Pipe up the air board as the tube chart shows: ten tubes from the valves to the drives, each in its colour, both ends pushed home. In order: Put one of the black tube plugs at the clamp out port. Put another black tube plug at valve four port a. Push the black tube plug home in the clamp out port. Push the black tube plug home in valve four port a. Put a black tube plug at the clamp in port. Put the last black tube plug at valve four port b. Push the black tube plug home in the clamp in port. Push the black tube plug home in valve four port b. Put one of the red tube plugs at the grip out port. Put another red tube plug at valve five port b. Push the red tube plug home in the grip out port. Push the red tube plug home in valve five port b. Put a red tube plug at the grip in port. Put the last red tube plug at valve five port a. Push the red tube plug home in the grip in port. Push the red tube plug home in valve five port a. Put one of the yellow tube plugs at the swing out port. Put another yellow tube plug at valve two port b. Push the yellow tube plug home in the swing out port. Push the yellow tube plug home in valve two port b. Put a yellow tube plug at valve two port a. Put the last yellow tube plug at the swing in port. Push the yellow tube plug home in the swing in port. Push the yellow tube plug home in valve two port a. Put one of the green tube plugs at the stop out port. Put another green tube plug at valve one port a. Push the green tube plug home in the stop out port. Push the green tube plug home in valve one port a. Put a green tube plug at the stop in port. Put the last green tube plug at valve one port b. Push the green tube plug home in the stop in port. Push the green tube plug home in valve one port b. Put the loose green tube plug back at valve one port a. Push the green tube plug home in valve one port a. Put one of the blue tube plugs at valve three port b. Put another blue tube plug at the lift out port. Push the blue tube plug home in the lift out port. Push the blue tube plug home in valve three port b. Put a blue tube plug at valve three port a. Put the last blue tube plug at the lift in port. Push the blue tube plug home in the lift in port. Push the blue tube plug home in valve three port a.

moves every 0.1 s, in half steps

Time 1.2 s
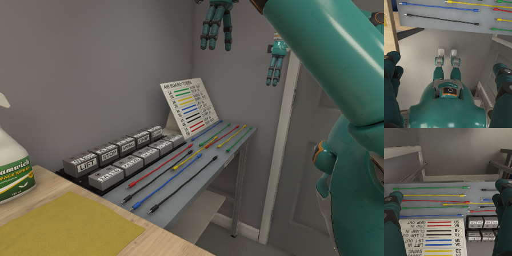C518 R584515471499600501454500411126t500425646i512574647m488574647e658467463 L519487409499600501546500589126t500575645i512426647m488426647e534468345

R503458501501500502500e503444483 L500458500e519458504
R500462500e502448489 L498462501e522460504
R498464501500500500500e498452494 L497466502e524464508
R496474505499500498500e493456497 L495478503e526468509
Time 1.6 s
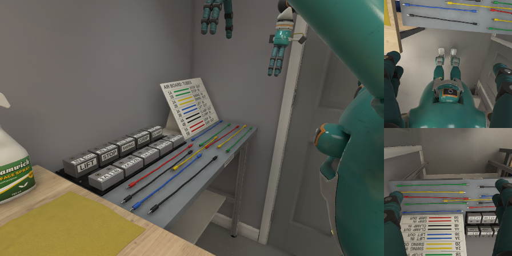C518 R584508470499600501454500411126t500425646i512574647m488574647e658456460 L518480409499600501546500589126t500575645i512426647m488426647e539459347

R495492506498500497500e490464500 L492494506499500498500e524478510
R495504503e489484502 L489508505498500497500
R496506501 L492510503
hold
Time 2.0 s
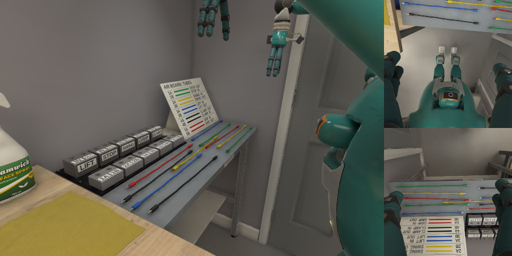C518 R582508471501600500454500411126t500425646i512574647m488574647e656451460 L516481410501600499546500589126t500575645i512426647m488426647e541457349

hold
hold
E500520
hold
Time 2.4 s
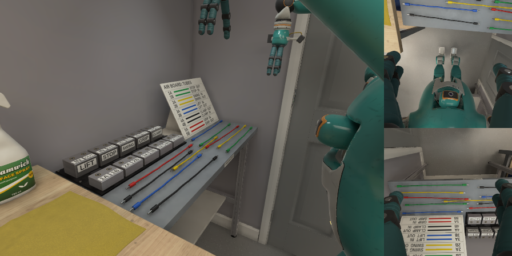C518 R582507471500600500454500411126t500425646i512574647m488574647e657451460 L517480409500600499546500589126t500575645i512426647m488426647e541457349

hold
hold
hold
hold
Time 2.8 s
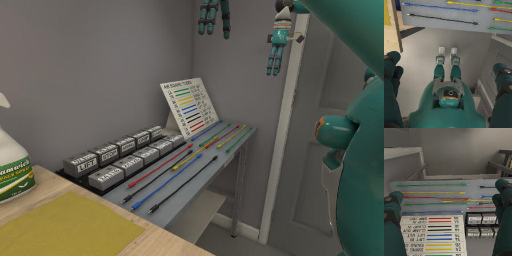C518 R582507471500600500454500411126t500425646i512574647m488574647e657451460 L517480409500600499546500589126t500575645i512426647m488426647e541457349

E498506
E492525
E484550
E479567
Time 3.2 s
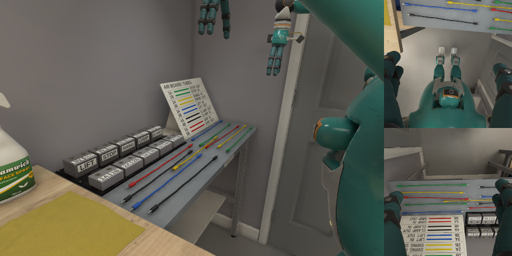C518 R582507471500600500454500411126t500425646i512574647m488574647e657451460 L517480409500600499546500589126t500575645i512426647m488426647e541457349

E481562
hold
hold
hold
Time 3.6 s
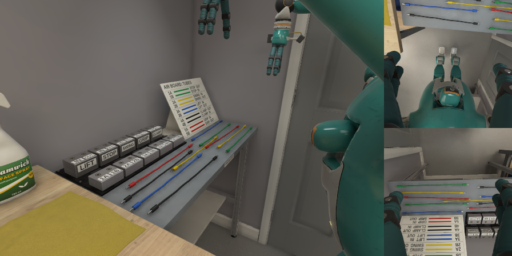C518 R582507471500600500454500411126t500425646i512574647m488574647e657451460 L517480409500600499546500589126t500575645i512426647m488426647e541457349

hold
hold
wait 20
R498506501499500498500 L497506503
R495524504497500497500e488516507 L492528506499500498500e480520501
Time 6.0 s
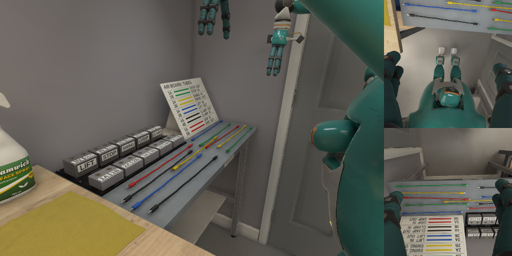C518 R582508471501600500454500411126t500425646i512574647m488574647e656451460 L517480410500600500546500589126t500575645i512426647m488426647e541457349

R493542504e488534510 L491546505497500497500e462538498
R496544501e496548511 L493546501e457544492
R503520497e510540502 L506514495501500502500e477524485
R511500494503500503500e515520496 L516492492504500505500e494504487
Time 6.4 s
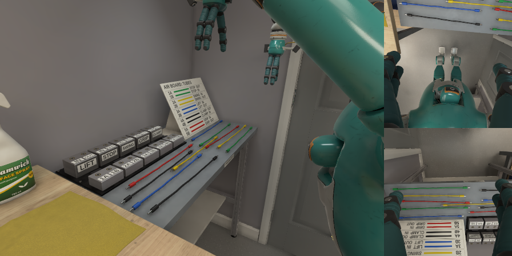C518 R582516472501600499454500411126t500425646i512574647m488574647e655459462 L516489410501600499546501589126t500575645i512426647m488426647e534465347

R509492495 L513488494
L504494499
hold
hold
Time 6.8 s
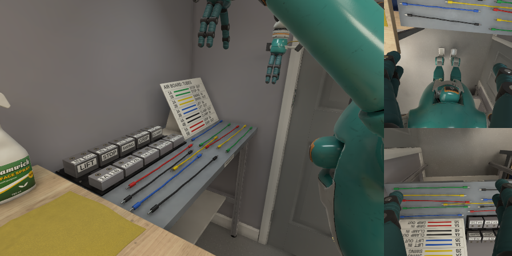C518 R582515471501600500454500411126t500425646i512574647m488574647e657460461 L517487410500600500546500589126t500575645i512426647m488426647e534464346

Rt500502500i500498500m500498500 L499510496499504498500t500497500i500503500m500503500
Rt500511500i500489500m500489500 L501522489500508500500t500489500i500511500m500511500
Rt500512500i500488500m500488500 L502538480500514500500t500488500i500512500m500512500
Rt500510499i500489499m500489499 L500552472499520498500t500490500i500511500m500511500
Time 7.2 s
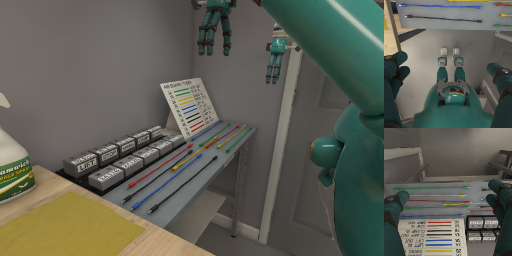C518 R583515471501600500454500411110t500436646i512563647m488563647e657460461 L517493407500600499553501585110t500564646i512437647m488437647e530465341

Rt500507499i500490499m500490499 L499568467499526498500t500492500i500511500m500511500
Rt500506500i500489500m500489500 L499578462497530497500t500494500i500511500m500511500
Rt500506500i500488500m500488500 L501580460496530498500t500494500i500511500m500511500
Rt500506500i500487498m500487498 L501580460494530499500t500494499i500511499m500511499e469526453
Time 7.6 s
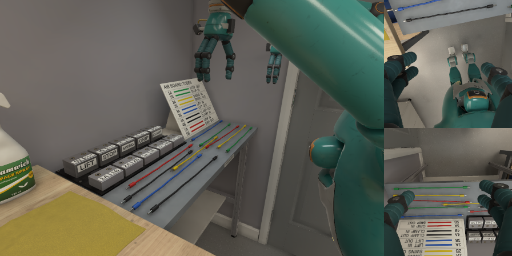C518 R582515471501600500454500411089t500443646i512550647m488550647e656460461 L517510398500600497570502572089t500556646i512450647m488450647e521471330

Rt500507500i500488494m500488494 L501580460493530498500t500493500i500511495m500511495
Rt500508500i500487488m500487488 L500580459492530496500t500492499i500512490m500512490
Rt500509500i500488486m500488486 L500582459490530498500t500492499i500513485m500513485
Rt500509496i500489490m500489490 L501582460492530499500t500491496i500511488m500511488
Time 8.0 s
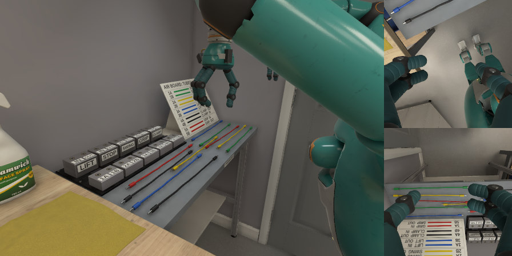C518 R582515471501600500454500411062t500453645i512532633m488532633e656460461 L518528389500600491584505554063t500547645i512467635m488467635e515478321

Rt500510492i500490495m500490495 L501580460490530500500t500491492i500510493m500510493e481530477
Rt500510489i500490499m500490499 L501580460487530500500t500490489i500510498m500510498e485526481
Rt500512487i500488499m500488499 L504580461487530500500t500488488i500512500m500512500e486526486
R500500500t500510491i500495500m500495500 L502582462486530501500t500490491i500511500m500511500
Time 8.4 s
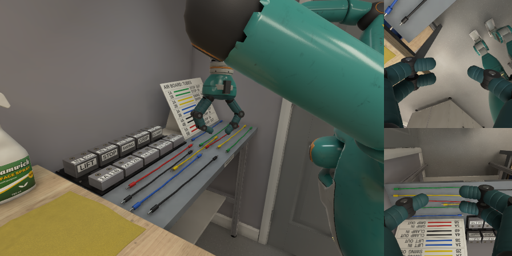C518 R583515471501600500454500411036t500467632i512520631m488520631e656460461 L518545380497598482594509533037t500533632i512479631m488479631e511484317

Rt500508495i500495500m500495500 L501580460485530504500t500492496i500505500m500505500
Rt500506499i500497500m500497500 L502582459485530504500t500494499i500504500m500504500
Rt500505500 L504580461484530506500t500495500
Rt500508500i500498500m500498500 L502580462482528507500t500492500
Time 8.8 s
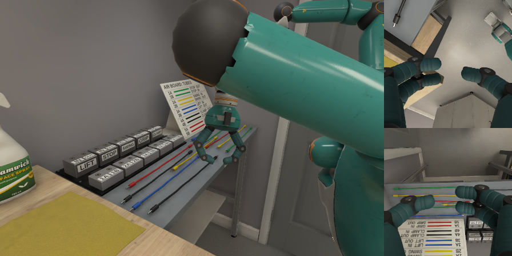C518 R582515471501600500454500411026t500474630i512517631m488517631e656460461 L519560372489596473598514512025t500526630i512484631m488484631e508491316

L503572466485526507500e491524508
Rt500505500 L501560470488522507500t500494500e494518508
Rt500499500 L501542479491514505500t500499499
Rt500502499i500497499m500497499 L501528486494510502500t500498498i500503498m500503498
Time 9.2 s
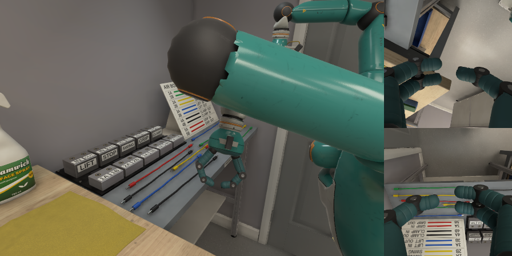C518 R583515471501600500454500411019t500480630i512516631m488516631e656460461 L519574365480592466598519494018t500519629i512484631m488484631e506496318

Rt500503500i500499500m500499500 L501512494t500498500i500499500m500499500
Rt500504499i500498499m500498499 Li500499500m500499500
Rt500502500i500501500m500501500
hold
B501500501
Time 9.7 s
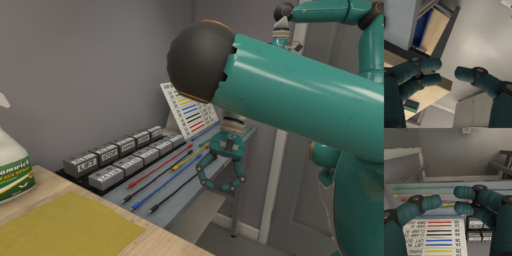C518 R582515471501600500454500411015t500483629i512515630m488515630e656460461 L519575365479592466598519492016t500517630i512484630m488484630e506497319

B509499510
B524497526
B539496543
B549495554
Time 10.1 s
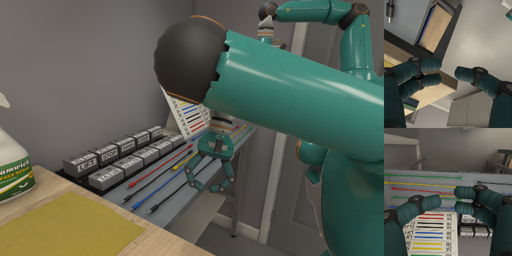C518 R563515473500600500462500407016t500483629i512516630m488516630e642460468 L509575362482592465598520501016t500517630i512484630m488484630e502497315

B552495557
B547496552
B536497540
B520498523
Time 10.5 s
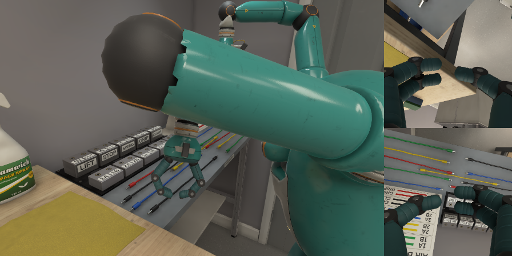C518 R530515473501600500475500403016t500483629i512516630m488516630e607460480 L493575355488592463597519515016t500517630i512484630m488484630e493497307

hold
hold
hold
L500502500
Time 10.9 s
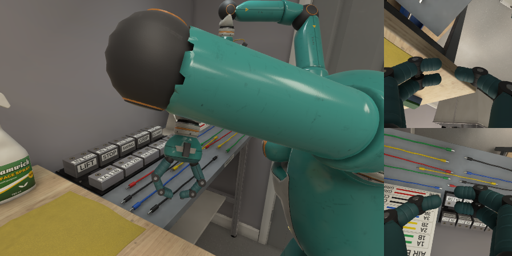C518 R532515473501600500476500403016t500483629i512516630m488516630e605459480 L494575355487592463597520515016t500517630i512484630m488484630e492497307

hold
hold
hold
hold
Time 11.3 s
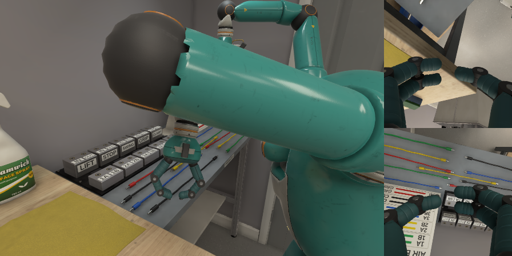C518 R531515473501600500476500403016t500483629i512516630m488516630e605460481 L494575355488592463597519515016t500517630i512484630m488484630e492497307

hold
hold
hold
R503498501500498500500
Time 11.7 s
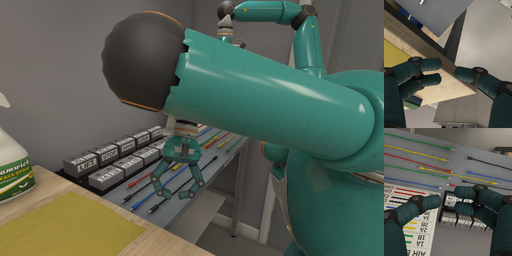C518 R531515473501600500476500403016t500483629i512516630m488516630e605460481 L494575355488592463597519515016t500517630i512484630m488484630e492497307

R504498503499494503500
R504498507497490504500e510506506
R507498510497486504500e514506506
R507496510498482505500e518508509
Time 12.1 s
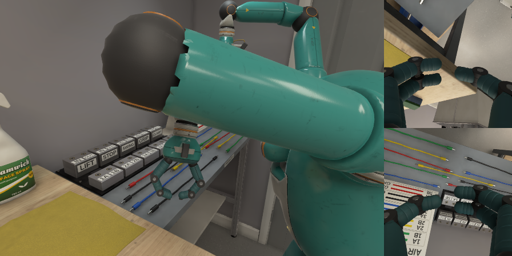C518 R532514475498600498484498401016t500483629i512516630m488516630e607461482 L494575355488592463597519515016t500517630i512484630m488484630e492497307

R510498511497476508500e520512515
R511500513497472508500e522516518
R511498514495468509500e524520522
R511500514496464511500e525522523
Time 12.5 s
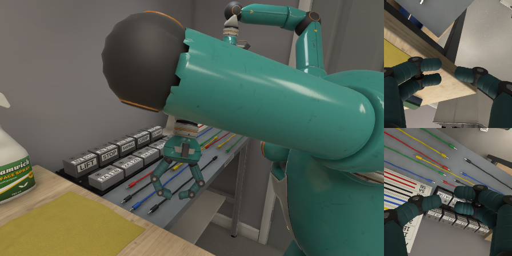C518 R534514477493600495503495400016t500483629i512516630m488516630e612464486 L494575355488592463597519515016t500517630i512484630m488484630e492497307

R511502513496460511500e526526525
R510504511497454512500e524530526
R507506510498450514500e523534529
R505508506499446516500e519536531
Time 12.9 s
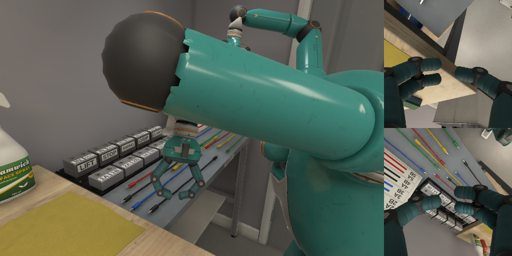C518 R536514480485598488541495409016t500483629i512516630m488516630e617471492 L494575355488592463597519515016t500517630i512484630m488484630e492497307

R504512503499442516500e516540532
R501514497500436518500e510544533
R496514493502432521500
R492514488504430522500
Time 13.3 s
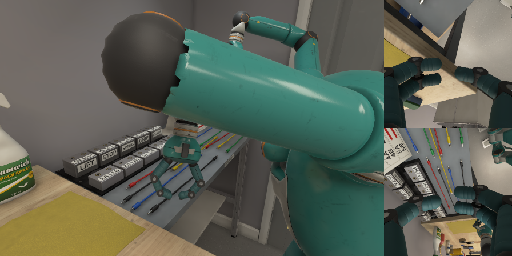C518 R536517479478595479579505439016t500483629i512516630m488516630e620480499 L494575355488592463597519515016t500517630i512484630m488484630e492497307

R489516481504426522500e490544534
R485516474507422523500e481546534
R482516469510418526500e476544532
R482518462511416528500e468540529
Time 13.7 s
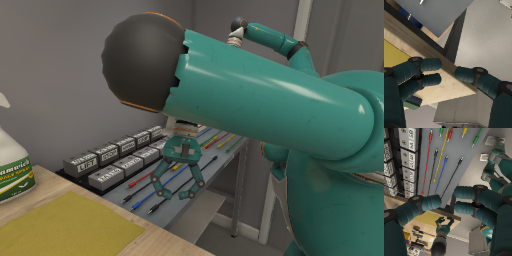C518 R533521473475592470597524493016t500483629i512516630m488516630e616490506 L494575355488592463597519515016t500517630i512484630m488484630e492498307

R480518454512414525500e459534526
R479526448513414522500e449528523
R484532443515414522500e443526516
R486532440517416521500e442518513
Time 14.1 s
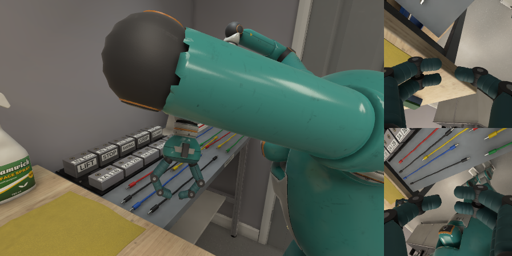C518 R529527462481592465576536554016t500483629i512516630m488516630e606496511 L494575355488592463597519515016t500517630i512484630m488484630e492497307

R489532436518416518500e437508508
R492532437520414517500e431498500
R493540439524410513500e422492496
R488550448528412507500e405492488
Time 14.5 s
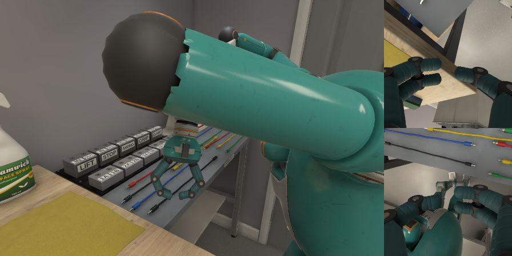C518 R527535449492596471522530593016t500483629i512516630m488516630e590497511 L494575355488592462597519515016t500517630i512484630m488484630e492497307

R480556463530426499500e400492482
R477560476530440494500e401496475
R476556483530448492500e408498471
R478552486530452492500e412500465
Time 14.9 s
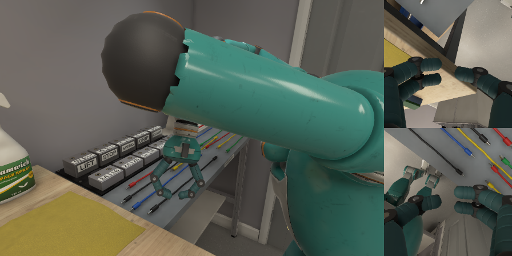C518 R523548444505600493478508597016t500483629i512516630m488516630e569496506 L494575355487592463597519515016t500517630i512484630m488484630e492497307

R480550485527454491500e420502463
R482546486525456492500e424506459
R482538486526460494500e432500457
R483534488524462495500e440502458
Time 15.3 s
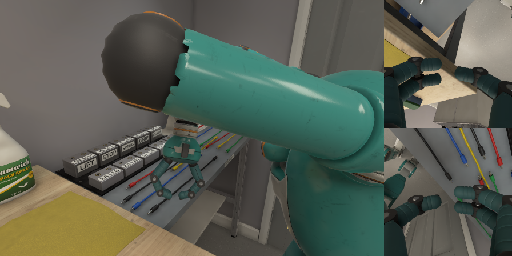C518 R519557442510598515449492585016t500483629i512516630m488516630e552496498 L494575355488592462597519515016t500517630i512484630m488484630e492497307

R486528489522466494500e449498460
R489528492520470495500
R489522492518472496500
R490520494515476495500
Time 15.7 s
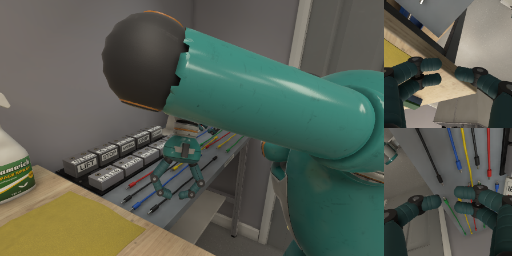C518 R516563440509595531430484570016t500483629i512516630m488516630e543497490 L494575355488592463597519515016t500517630i512484630m488484630e492497307

R490514494513480496500
R493512495510484497500e481498478
R496508495508488498500e488492484
R498504496506492499500
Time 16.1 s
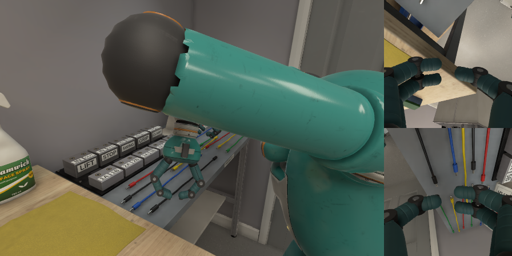C518 R515565440507592539423481561016t500483629i512516630m488516630e538497485 L494575355488592463597519515016t500517630i512484630m488484630e492497307

hold
hold
hold
R507510505502506499500 L494504510498506501500
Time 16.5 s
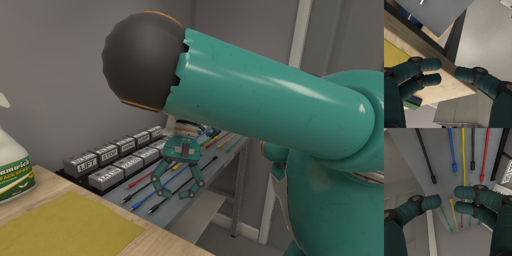C518 R515565440507592539423480560016t500483629i512516630m488516630e537497484 L494575355487592463597519515016t500517630i512484630m488484630e492497307

R517520512504510498500 L483508520496512502500
R528536522505518497500 L472514534493518504500
R538550528508524498500 L462520545491526504500
R544562530510528497500 L459528549489528505500
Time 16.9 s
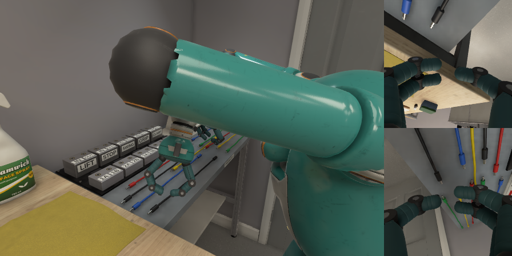C518 R522574445515589543432478570016t500483629i512516630m488516630e538501486 L487579363479589460598522498016t500517630i512484630m488484630e490500315

R543564528509526496500 L460534546490528507500
R533558522507520496500 L468534535494522505500
R520546515505514497500 L480530523497514504500
R510532506 L492522511499506503500
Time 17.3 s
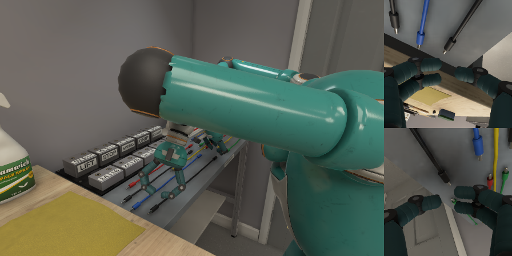C518 R528585449523586545441475577016t500483629i512516630m488516630e537508488 L481586370471587459596524484016t500517630i512484630m488484630e489505325

R503518501 L497516504
R500508500
hold
L502500499
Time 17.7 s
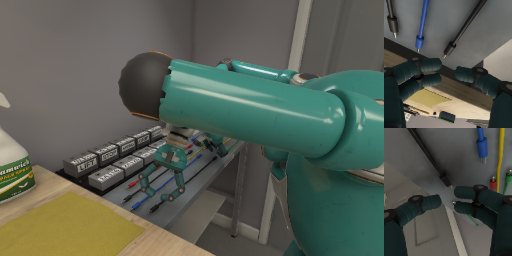C518 R528587449523586545441475577016t500483629i512516630m488516630e537510488 L481587370471586459596525484016t500517630i512484630m488484630e489506326

R500500500
hold
hold
R501508502500502500500 L497508499
R502516504500504500500 L494518501
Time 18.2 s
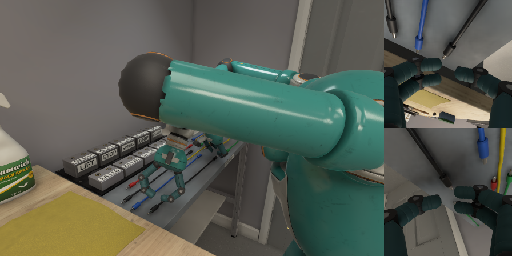C518 R528588449523586545442475578016t500483629i512516630m488516630e537510488 L480588370471586459596525484016t500517630i512484630m488484630e489506326

R501526506500504500500e498508501 L492530502
R502532508500506500500 L491536500
R501530506 L493534499
R501522502 L496526502
